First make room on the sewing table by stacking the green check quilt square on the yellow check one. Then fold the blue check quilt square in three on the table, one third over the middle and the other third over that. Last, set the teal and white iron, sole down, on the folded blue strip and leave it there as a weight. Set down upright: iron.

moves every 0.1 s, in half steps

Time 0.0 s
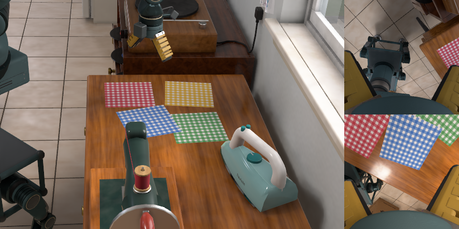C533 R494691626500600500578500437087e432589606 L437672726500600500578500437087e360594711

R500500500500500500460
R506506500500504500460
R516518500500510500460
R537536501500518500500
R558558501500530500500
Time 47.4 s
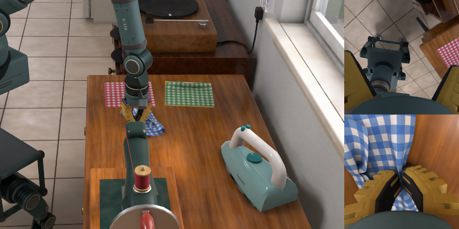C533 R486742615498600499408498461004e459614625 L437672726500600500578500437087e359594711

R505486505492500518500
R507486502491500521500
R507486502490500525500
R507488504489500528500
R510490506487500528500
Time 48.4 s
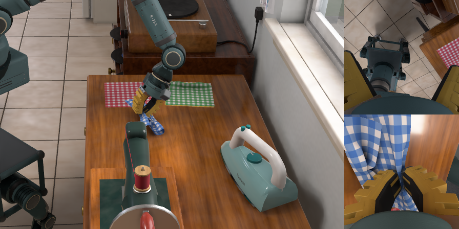C533 R491736618453586480421449466004e463629645 L437672726500600500578500437087e359594711

R514502507489500530500
R514504507489500528500
R514506505489500528500
R514506507489500528500
R514510507493500520500
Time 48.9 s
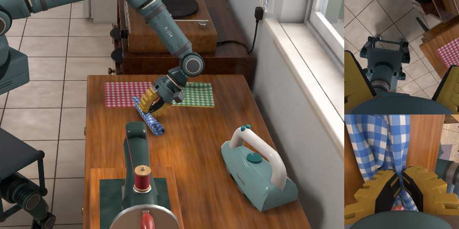C533 R495737619433568471437427473004e467646647 L437672726500600500578500437087e359594711

R514512505495500512500
R509508502
hold
hold
hold
hold
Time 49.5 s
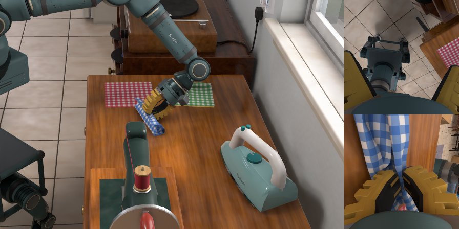C533 R497739620430564470441423475004e469652647 L437672726500600500578500437087e359594711

R507500502
R512498505
hold
R502500501
hold
hold
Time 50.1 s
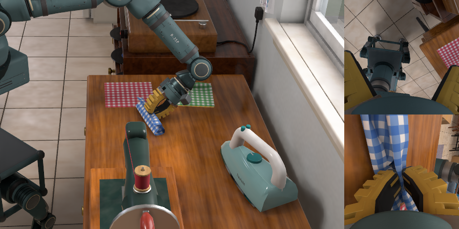C533 R498739621430564470441423475004e469653646 L437672726500600500578500437087e359594711

R500500500500500500508
hold
hold
hold
hold
hold
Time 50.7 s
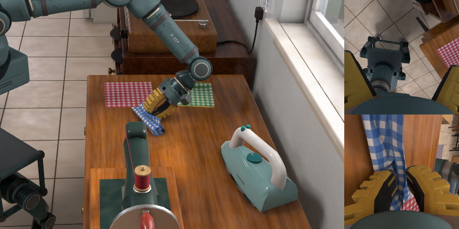C533 R498738621430564470441423475014e469653646 L437672726500600500578500437087e359594711

hold
hold
R500500500501500498500
R500500500502500493500
R502500501507500486500
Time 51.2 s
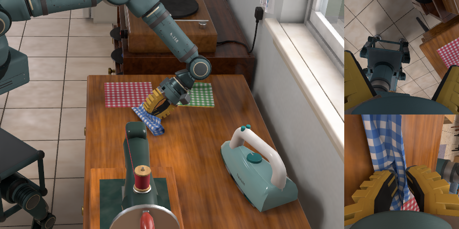C533 R498739621432567471438426474014e469651646 L437672726500600500578500437087e359594711

R505502503510500477500
R505502503511500472500
R504500501512500468500
R504500501514500467500
R505500503514500467500
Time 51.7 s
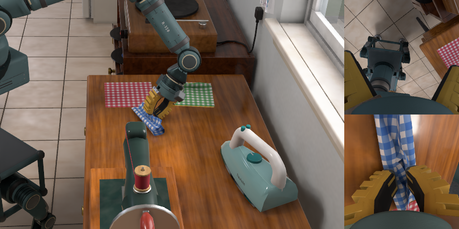C533 R500739621453586480421449466014e466638646 L437672726500600500578500437087e359594711

R505502503514500465500
R507504502514500467500
R507506502514500467500
R509506502514500467500
R509504504512500468500
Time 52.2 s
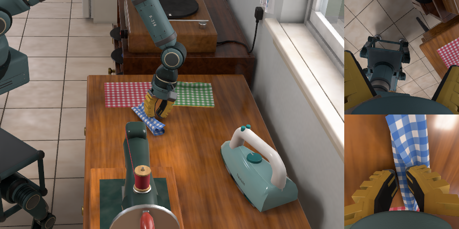C533 R501740622481598492410479462014e463626641 L437672726500600500578500437087e359594711

R507504504511500470500
R507502502510500475500
R507498502509500477500
R511474501507500480500
R515438500502500483500
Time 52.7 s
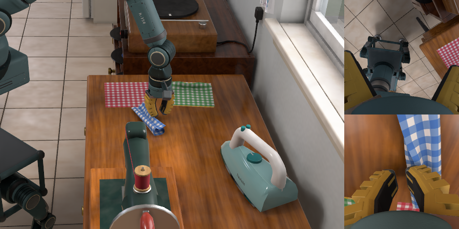C533 R504737623502600500408502461014e460618633 L437672726500600500578500437087e359594711

R523414492500500484500
R529412478498500484500
R529432468499500488500
R524456473500498492500
R514474484499500496500
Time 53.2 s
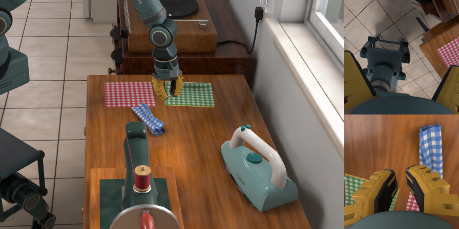C533 R510719617514599499409512460014e452605629 L437672726500600500578500437087e359594711

hold
hold
hold
hold
R510494489499500496538
R520486474500500494500
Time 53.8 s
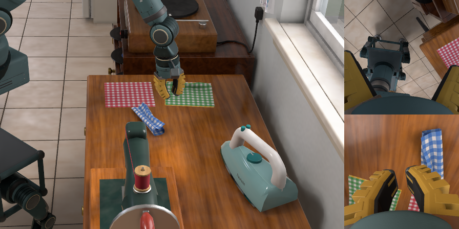C533 R512718616515599498409513460015e451605628 L437672726500600500578500437087e359594711

R535474450499500490500
R550464429498500486500
R559458417498500484500
R562456412498500484500
R563456409497498482500
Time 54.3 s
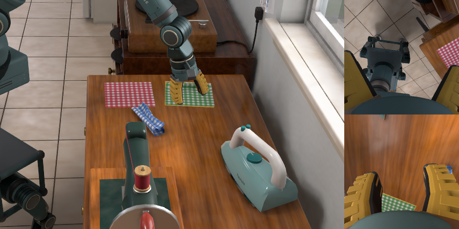C533 R526708596528596497412524460054e452605618 L437672726500600500578500437087e359594711

R563458407499498480500
R565464407499500480500
R565474409497500482500
R568482404497500482500
R570490401499500482500
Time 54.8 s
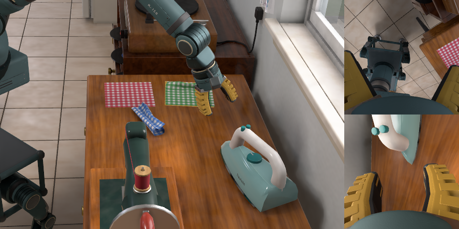C533 R544700571543590496417538459054e456612604 L437672726500600500578500437087e359594711

R566494404499500482500
R559498417498500484500
R546500437498500486500
R529502461499500490500
R512502484
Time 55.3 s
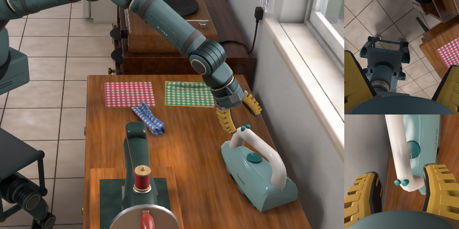C533 R556699554553585495422547459054e461626593 L437672726500600500578500437087e359594711

R503500497
hold
hold
R508514500
R518528499
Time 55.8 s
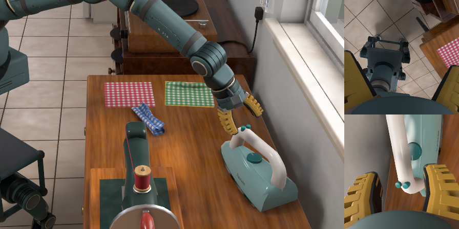C533 R557701554554584495422547459054e461627592 L437672726500600500578500437087e359594711

R524542498
R528546495
R530546496
R531548498
R526542497
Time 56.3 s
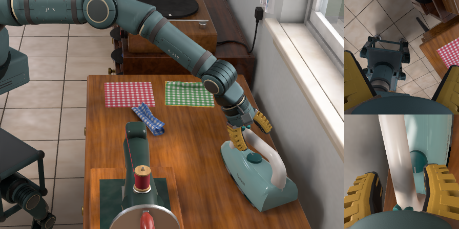C533 R565713553553585495422547459054e466644591 L437672726500600500578500437087e359594711

R520534497
R510516499
R504506501
hold
hold
R500500500500500500460
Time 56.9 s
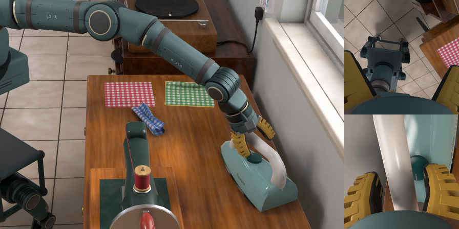C533 R567717553553584495422547459054e468652590 L437672726500600500578500437087e359594711

R500500500500500500460
R500500500500500500460
hold
R500500500500500500462
hold
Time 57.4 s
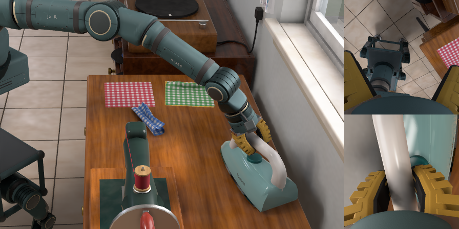C533 R567717553553584495422547459026e468652590 L437672726500600500578500437087e359594711

hold
hold
R499484502
R495468505
R492446510
R487426512
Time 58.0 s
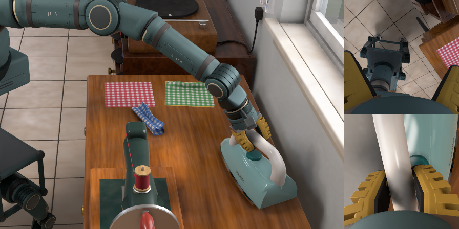C533 R566713554553585496422547459026e467646591 L438672726500600500578500437087e359594711

R476418519
R467432525
R457452540
R445468551
R430480564500502500500
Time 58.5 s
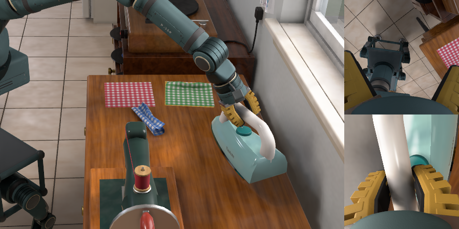C533 R557700562554584495422547459026e461623597 L438672726500600500578500437087e359594711

R422486568
R420490572501502502500
R420492572501502502500
R421492570500504500500
R419492571
